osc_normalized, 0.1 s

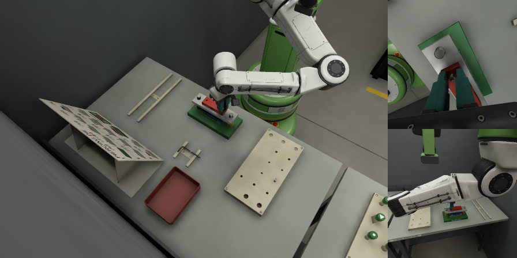R 602 41 124, 0 -1 -100, 95 -31 0, 16. Base. Camera 1148 389 993, -39 -37 -85, -61 79 -6

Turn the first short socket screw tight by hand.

[-0.002, 0.000, -0.003, 0.004, 0.013, 0.330, 0.66, 0.000, 0.000, 0.000]
